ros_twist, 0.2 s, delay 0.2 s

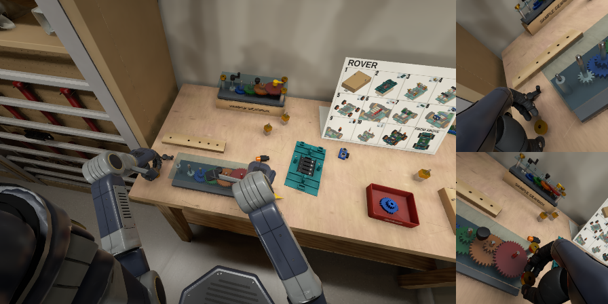R 403 6 84, 1 0 -100, 99 -11 1, 17, tips 14 30 124, 24 62 125, 6 61 124, -10 43 56, -22 41 51. L 412 345 33, 0 0 -100, -100 1 0, 34, tips 15 -23 125, 24 -71 125, 6 -72 126, -10 -40 66, -21 -39 60. Base. Head 12 55. Camera 102 15 685, 56 12 -82, 21 -98 0

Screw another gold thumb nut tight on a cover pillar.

right_twist: {linear: {x: 0.002, y: 0.001, z: 0.000}, angular: {x: 0.00, y: 0.00, z: -1.56}}
right_gripper: {position: 0.002}
right_thumb: {thumb_x: 0.000, thumb_y: 0.000, thumb_z: 0.000}
right_index: {index_x: 0.000, index_y: 0.000, index_z: 0.000}
right_middle: {middle_x: 0.000, middle_y: 0.000, middle_z: 0.000}
right_ring: {ring_x: 0.000, ring_y: 0.000, ring_z: 0.000}
right_little: {little_x: 0.000, little_y: 0.000, little_z: 0.000}
left_twist: {linear: {x: 0.000, y: 0.000, z: 0.000}, angular: {x: 0.00, y: 0.00, z: 0.00}}
left_gripper: {position: 0.034}
left_thumb: {thumb_x: 0.000, thumb_y: 0.000, thumb_z: 0.000}
left_index: {index_x: 0.000, index_y: 0.000, index_z: 0.000}
left_middle: {middle_x: 0.000, middle_y: 0.000, middle_z: 0.000}
left_ring: {ring_x: 0.000, ring_y: 0.000, ring_z: 0.000}
left_little: {little_x: 0.000, little_y: 0.000, little_z: 0.000}
cmd_vel: {linear: {x: 0.000, y: 0.000}, angular: {z: 0.00}}
head: {pan: 0.00, tilt: 0.00}
